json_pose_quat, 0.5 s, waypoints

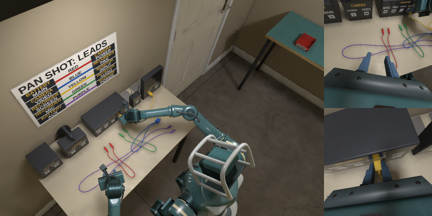R 686 -2 51, 60 -1 -80, -1 -100 0, 19. L 432 302 161, 56 -27 -79, -44 -90 0, 38. Base. Camera 89 465 1316, 30 -46 -83, -74 -67 10
{"right": {"position": [0.686, -0.002, 0.051], "rotation": [0.003, 0.948, -0.003, 0.319], "gripper": 0.019}, "left": {"position": [0.432, 0.302, 0.161], "rotation": [0.073, 0.921, -0.211, 0.319], "gripper": 0.038}, "base": [0.000, 0.000, 0.000]}

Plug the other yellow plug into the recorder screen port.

{"right": {"position": [0.686, -0.003, 0.050], "rotation": [0.001, 0.946, -0.004, 0.324], "gripper": 0.000}, "left": {"position": [0.433, 0.302, 0.160]}}
